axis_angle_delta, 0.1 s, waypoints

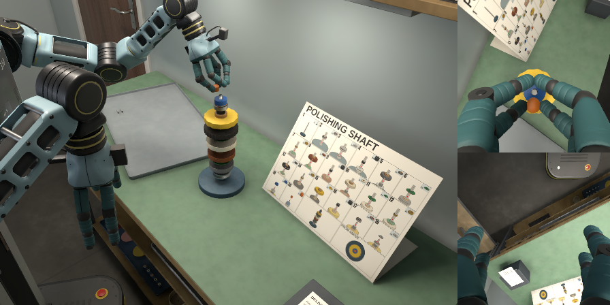R 339 -333 352, 0 0 -100, 0 100 0, 112, tips 19 -66 131, 19 66 131, -19 66 131, -19 -66 131. L 614 88 350, 38 -33 -87, -66 -76 0, 0, tips 19 7 129, 19 -7 128, -19 -15 130, -19 14 130. Base. Camera 453 -816 812, 16 78 -60, 98 -20 0

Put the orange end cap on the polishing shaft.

right position: 0.0 0.0 0.0; rotation: -0.50 -0.84 -0.20 0.1
left position: 0.5 -0.5 -0.1; thumb: 0.0 0.0 0.0; index: 0.0 0.1 -0.1; middle: 0.0 0.9 -0.4; ring: 0.0 -0.9 -0.3
base: 0.0 0.0 0.0
